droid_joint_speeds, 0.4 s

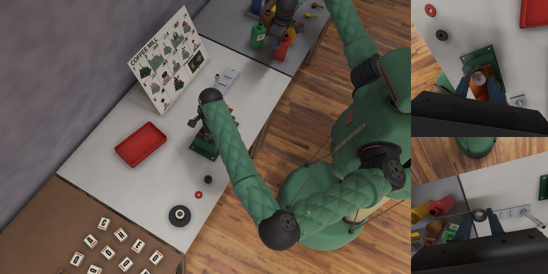R joints 116 67 -84 130 -62 106 -91, 509 -303 241, 0 0 -100, 38 93 0, 34. L joints 114 40 -103 105 108 -88 -83, 741 135 142, 0 0 -100, 56 -83 0, 36. Torso joints 479. Camera 691 897 1384, 4 -51 -86, -99 -15 4

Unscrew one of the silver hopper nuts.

[0.00, 0.00, 0.00, 0.00, 0.00, 0.00, 0.00, 1.00, -0.02, 0.01, 0.03, 0.00, -0.01, -0.01, -0.38, 0.67, 0.003]
